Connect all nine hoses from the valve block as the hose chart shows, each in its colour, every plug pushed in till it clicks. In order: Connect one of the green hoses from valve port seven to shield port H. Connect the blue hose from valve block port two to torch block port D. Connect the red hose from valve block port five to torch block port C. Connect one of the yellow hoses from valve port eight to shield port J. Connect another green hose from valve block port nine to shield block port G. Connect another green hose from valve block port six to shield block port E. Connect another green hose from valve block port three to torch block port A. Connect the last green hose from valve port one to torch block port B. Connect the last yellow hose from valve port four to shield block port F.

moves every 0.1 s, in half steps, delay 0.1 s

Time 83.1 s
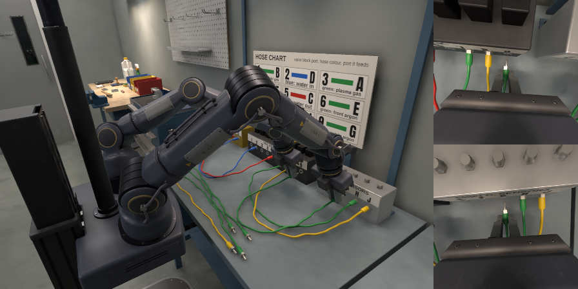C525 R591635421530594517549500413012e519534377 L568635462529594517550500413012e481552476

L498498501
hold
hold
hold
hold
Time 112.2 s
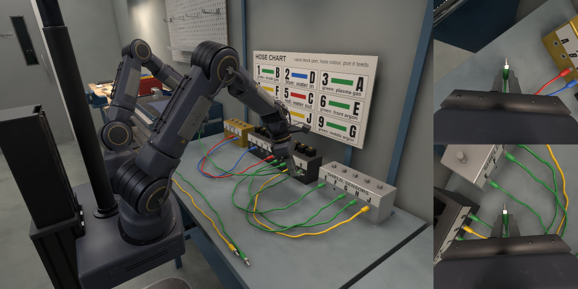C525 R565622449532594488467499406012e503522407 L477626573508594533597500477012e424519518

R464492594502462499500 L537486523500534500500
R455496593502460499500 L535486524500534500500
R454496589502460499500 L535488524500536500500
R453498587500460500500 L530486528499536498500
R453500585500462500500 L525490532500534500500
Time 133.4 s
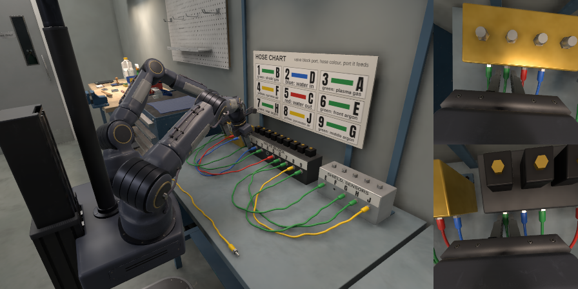C525 R535635535530594516549499413022e495560452 L510633576529594517550500413022e431539535

hold
R496496495 L499496496
R491476492 L492482494
R482454485500502500500 L482466489
R475438464500512500500 L468454486500490500500e470466485
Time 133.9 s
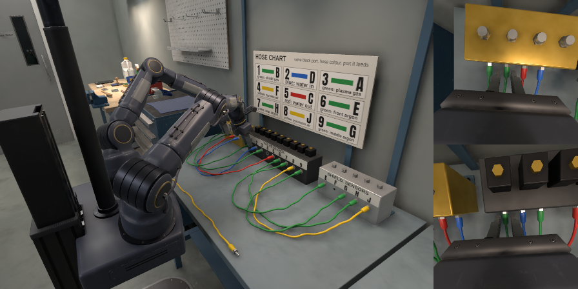C525 R534632534530594516549499413022e495558451 L509631576529594517550500413022e430538535

R471434440500524500500 L458452480500478500500e471458476
R475452418500530500500e495416449 L450458477500470500500
R477478400501532502500e500422443 L447470474500468500500
R482498390501532502500e497430442 L442484471500468500500
R483504387500532500500e490436444 L439492468500470500500
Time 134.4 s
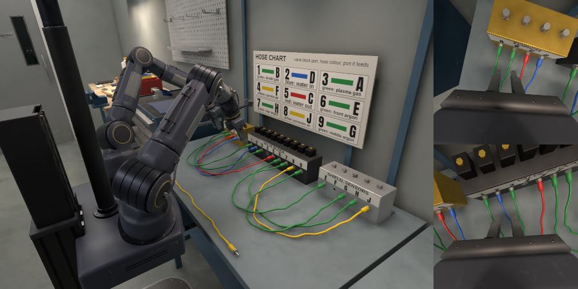C525 R527621513533594509525500403022e492534437 L495622570524594524570500429022e421524525

R484504383500532500500 L436498467500468500500
R484502383498530501500 L437502468500468500500
R486502384498530501500 L437504470501468502500
R488504382498532501500 L433504470501468502500
R486506384500532500500 L432504468500468500500
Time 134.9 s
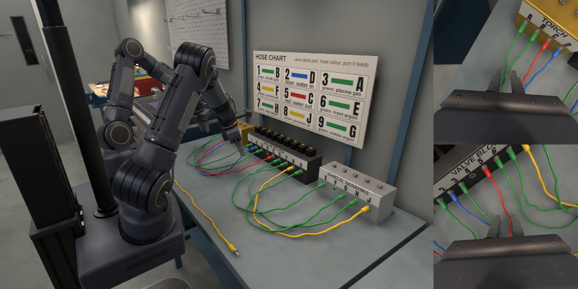C525 R523622483535594499497500400022e488520422 L478622562516594530588500452022e416516516

R485506385500532500500 L432504466500468500500
R484506389498532501500 L434502467500470500500
R482508390498532501500 L434502467498468501500
R482508390500532500500 L434502467498468501500
R483506387500532500500e492480446 L434504467501468502500
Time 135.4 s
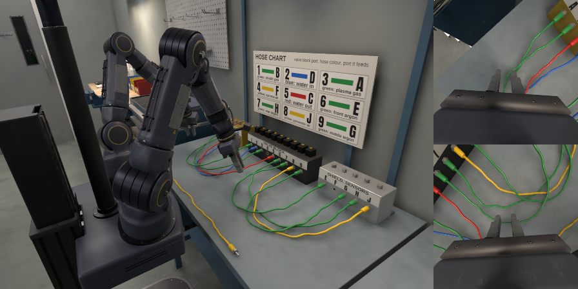C525 R519625453533594489468500405022e483511409 L461624555508594533598500479022e409511509

R484504389498532501500 L437502468501468502500
R483504394498530501500 L441500469500468500500
R481502394500530500500 L439502470500468500500
R480500389500532500500 L437506468500468500500
R480502389500532500500 L434506467500470500500
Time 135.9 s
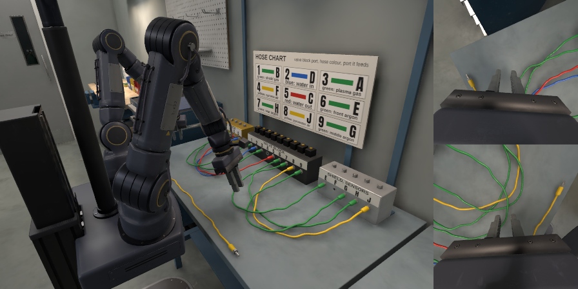C525 R514625428529594481445500416022e480507397 L446624548498594534600500505022e404509504

R478506391498532501500 L432508468500468500500
R480506391498532501500 L434508467500468500500
R485504391498530501500 L437508468500468500500
R486508401500526500500 L439514470500470500500
R485514412500524500500 L442522473499472503500
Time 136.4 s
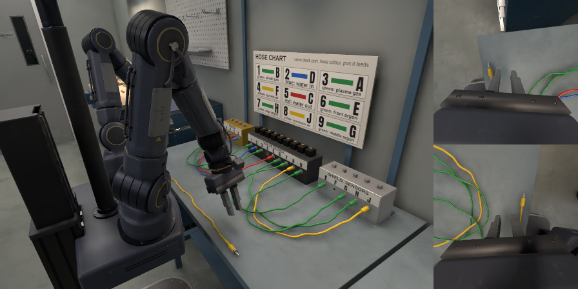C525 R510627399522594474424500435022e477505380 L429627540489594532594499533022e396507500

R487524430500522500500 L455528479499474503500
R491532448498518501500 L470532485500478500500
R492536471497514499500 L484534489500484500500
R493536485499508498500 L489530493500490500500
R496522495500504500500 L494518496
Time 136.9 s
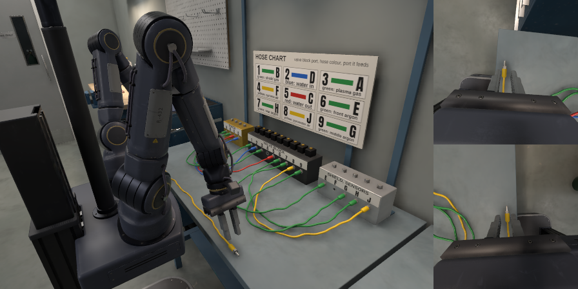C525 R507635386518594470414500448022e479506379 L420635535483594529586500551022e401508503

hold
hold
hold
R497500499
hold
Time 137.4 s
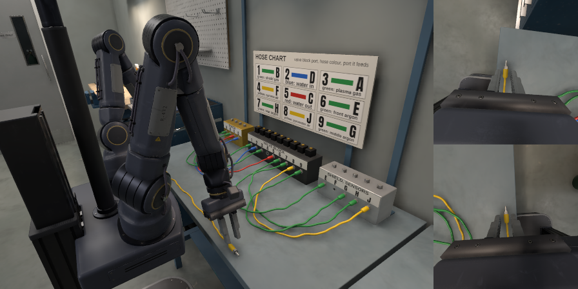C525 R507637385517594470414500449022e482507384 L420637535482594529585500552022e403509505

hold
L498500501
hold
hold
L500498500
hold
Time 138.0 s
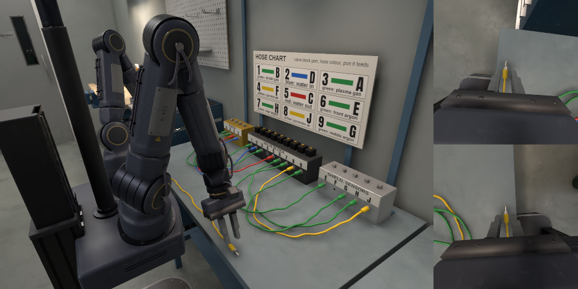C525 R507637385517594470414500449022e482507384 L420637536482594529585500552022e404509505

R498506501 L499506498
R497520503500502500500 L499520496
R497530503 L499528496
R499532504 L499530496
R498526501 L499524496
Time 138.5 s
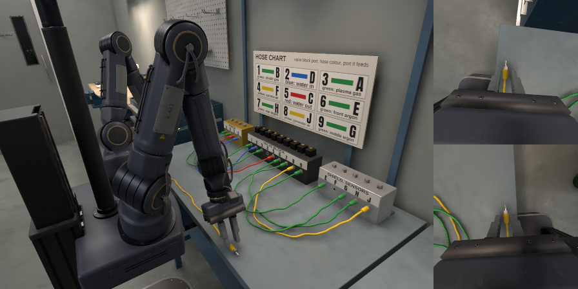C525 R506641386517594470413499450022e485509392 L420641535482594529586500552022e409511508

R497520497 L499520496
R495514497 L501514497
R497510499 L502508499
R499506498 L500504500
R500504500 L498504501
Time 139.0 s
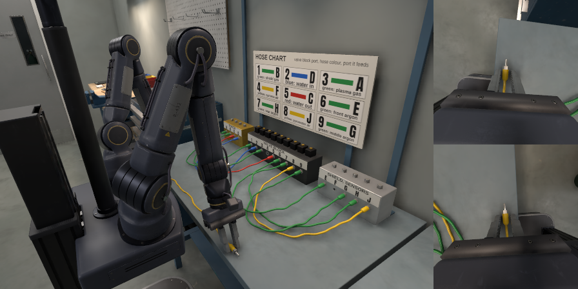C525 R506646386517594470413500450022e490513403 L420645535482594529586500552022e415514512

R500504500 L497504499
hold
R500504500500500500478 L497504499500500500478
hold
hold
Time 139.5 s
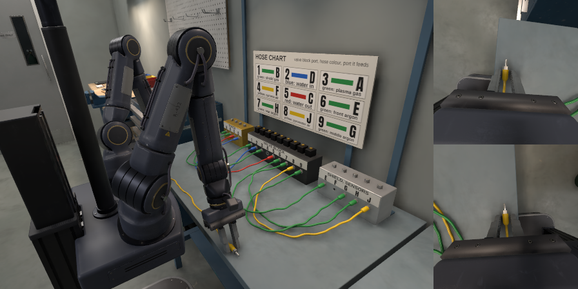C525 R506646386517594470413500450015e490513403 L420645535482594529585500552021e416514513

hold
hold
hold
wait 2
R511484501500496500500 L510484505500504500500
R521462506500490500500 L524460509500510500500
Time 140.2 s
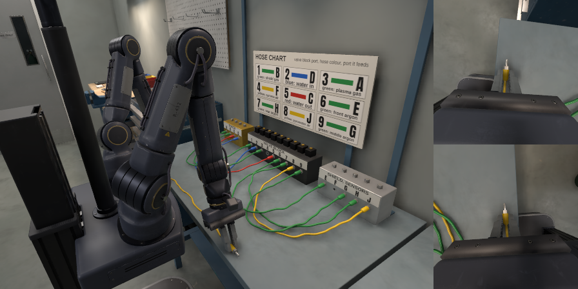C525 R506646386517594470413500450012e489513403 L420645535482594529586500552012e415514512

R528448508500478500500 L544438513500520500500
R538446513500468500500 L564430514500530500500
R551450519500464500500 L586438511500536500500
R558458523500466500500 L597452501500538500500
R565466525500464500500 L602468489500538500500
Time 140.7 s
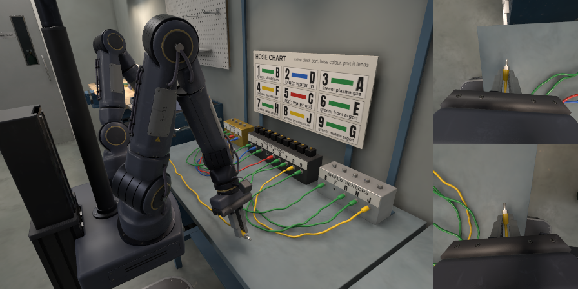C525 R517633390524594475428500430012e480506379 L436630538490594532595500530012e405509504

R568474528500464500500 L602482476500540500500
R566482533500464500500 L600492466500540500500
R565488535500464500500 L600496458499538498500
R565490537500464500500 L601498456499538498500
R568492538502464499500 L601496456499538498500e554514509
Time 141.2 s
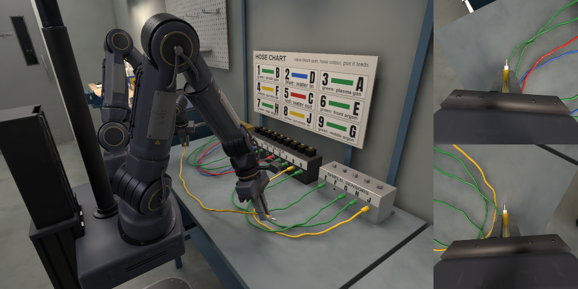C525 R533628398530594483451499413012e483507379 L461627531500594534600501498012e414510504

R568494538501464497500 L604494457500538500500e552516510
R565496537499464498500 L600492460500538500500e553516506
R563496538500464500500 L605494454499540498500
R563494536502464499500 L606496452499538498500
R562496534502464499500 L607498454499538498500
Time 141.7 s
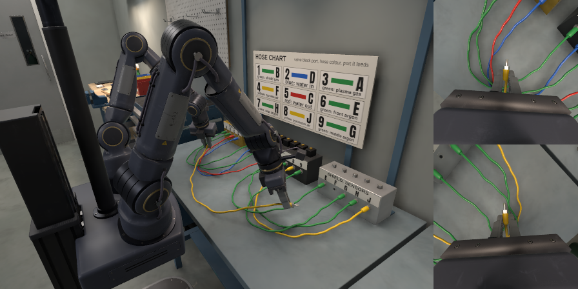C525 R553627409534594495485499401012e493512381 L492626518513594531592501460012e432515505

R563496536500464500500 L609498455499540498500
R563498536500464500500 L605498461500538500500
R565500535499464498500 L604496463500538500500
R563508538501464497500 L600502464499536498500
R558516540502464499500 L594512471499534498500
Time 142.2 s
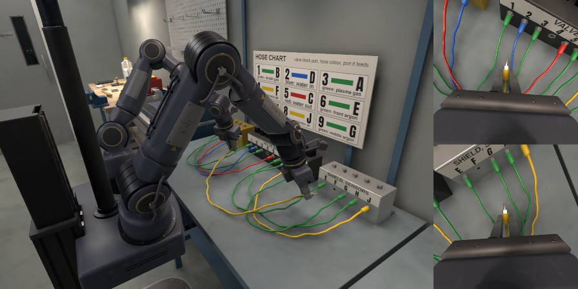C525 R568626417534594505515500401012e502517381 L518625508521594525575501434012e445521506

R553518537500466500500 L581522483501530497500
R547518533500468500500 L568526494501528497500e544550517
R541522526499472498500 L552526504499524498500
R534524520501478497500 L539522510500518500500
R525520517502486499500 L528518509500510500500
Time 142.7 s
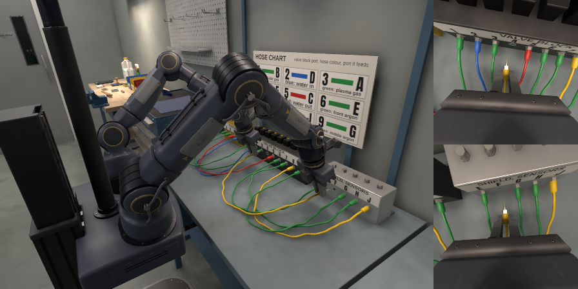C525 R583633427530594515546500411012e516530380 L540632504528594518553500415012e459535509

R517514513 L519514506499504498500
R509506508 L508508506499502498500
R501500504499500498500 L501502504
L498498501
hold
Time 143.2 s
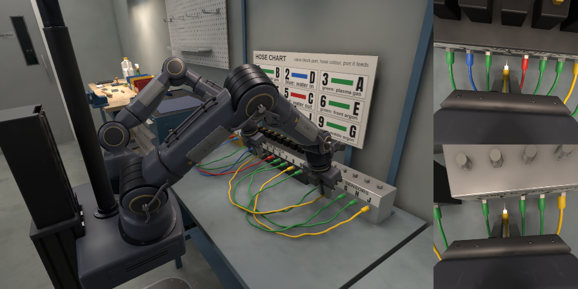C525 R587635429530594517549500413012e519533381 L544634505529594517550500413012e461538510

hold
hold
R496498501
R497498503
hold
hold
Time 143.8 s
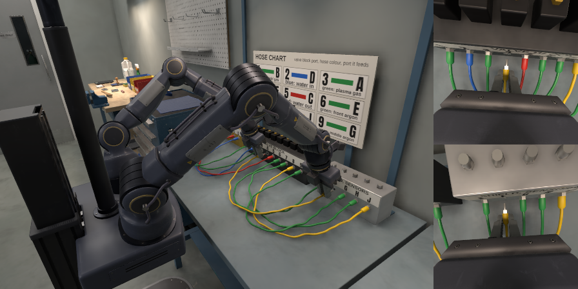C525 R587635429530594517549500413012e519533381 L544634505529594517550500413012e461538509

hold
R501496502 L503500503
R506494504 L508500506
R508494506 L511500507
R508496506 L509500508
R511498507 L509500508
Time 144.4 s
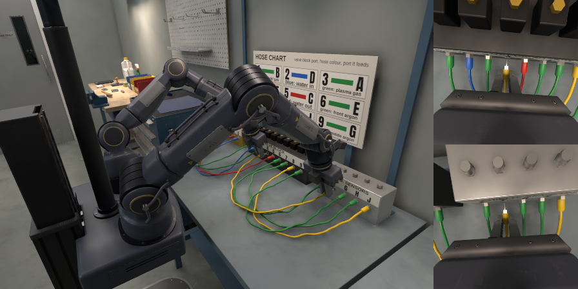C525 R588635430530594517549500413012e519534382 L546635506529594517550500413012e461539510

R511498507 L511498507
R508498504500500500500
R503496501
hold
hold
R510498505 L508498506
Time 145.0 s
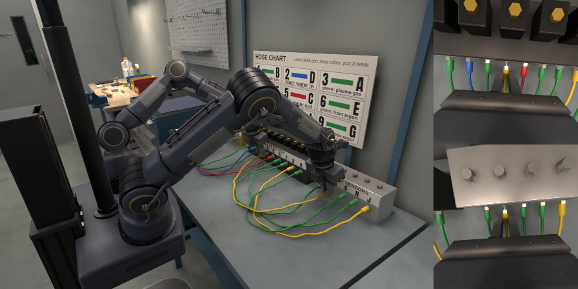C525 R590635431529594517549500413012e521535382 L547635507529594517550500413012e462541510

R520498508 L516500511
R522500509 L521500512
R522500509 L521500512
R522500509 L521500512
R517498507 L516500509
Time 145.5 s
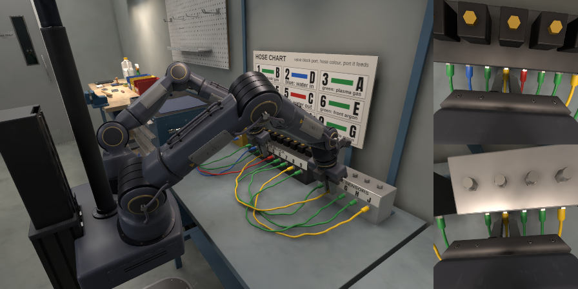C525 R592635433528595516550500413012e522538384 L549635509528595516550500413012e464543510

R512498504 L511500509
R507498502 L506502506
R502498499 L501502504
R499498498 L496502501
R497498499
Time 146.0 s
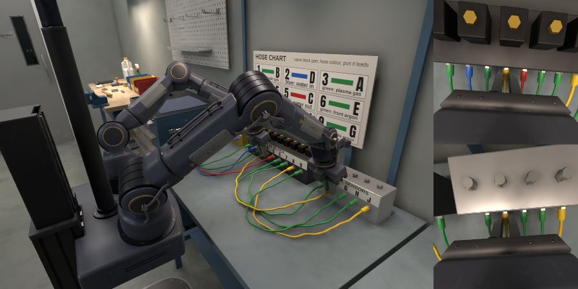C525 R592635433529594517549500413012e522537383 L549635509529594516550500413012e464542510

hold
hold
R499498498500500500515 L496502501502500499514
R499498498500500500510 L496502501502500499510
hold
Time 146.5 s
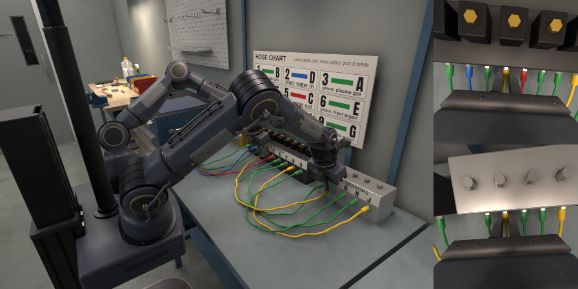C525 R592635433529594517549500413012e522537383 L549635509530594517550500413012e463542510

hold
L498500501
hold
R496494499 L497494499
R490478495 L491478497
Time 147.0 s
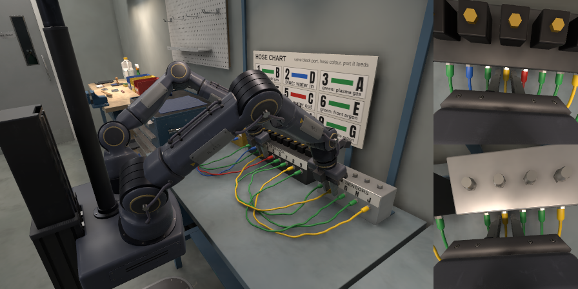C525 R592635432529594517549500413022e521536383 L549635509529594517550500413022e463542510

R484458489 L484458495
R473440484 L472440491
R467430477 L462430487
R462426468 L453428486
R459428461 L447430488e447456505
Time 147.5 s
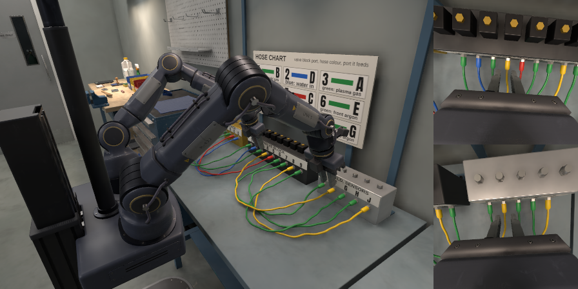C525 R587622428530594517549500413022e515529379 L543622507530594517550500413022e457534509

R463438460500500500500 L447440493
R468446462 L448448496
R471458463 L454460496
R474464467 L460468494
R478472473 L466472494
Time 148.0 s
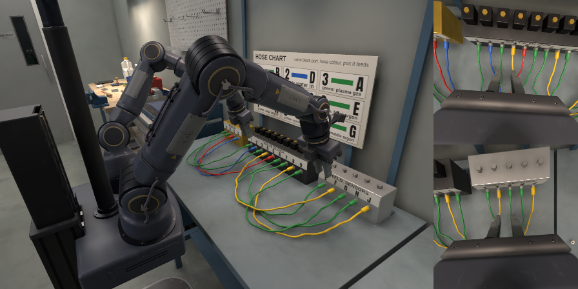C525 R578607417530594517549500413022e500518369 L529607505530594517550500413022e441521510

R483478480 L473474496
R490488491 L485486499
L494494500
hold
hold
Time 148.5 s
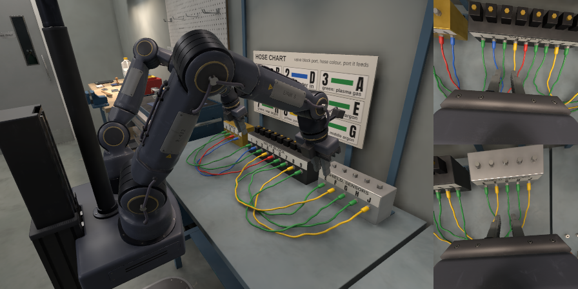C525 R576604415530594517549500413022e497516367 L526604504530594517550500413022e437519509

hold
R497498499
hold
hold
hold
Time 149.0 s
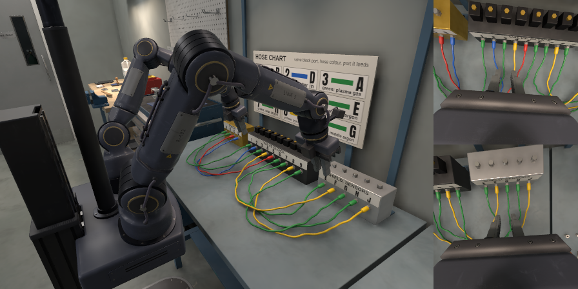C525 R576604414530594517549500413022e497516367 L526604504529594517550500413022e437519509

hold
hold
hold
hold
hold
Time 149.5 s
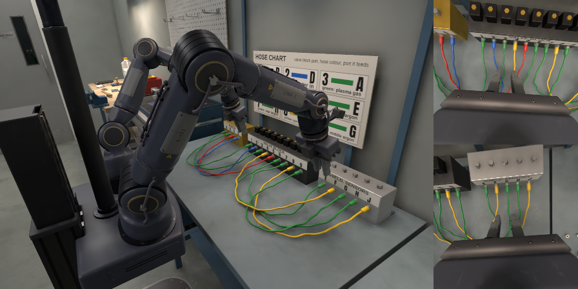C525 R576604414530594517549500413022e497516367 L526604504529594517550500413022e437519509

done
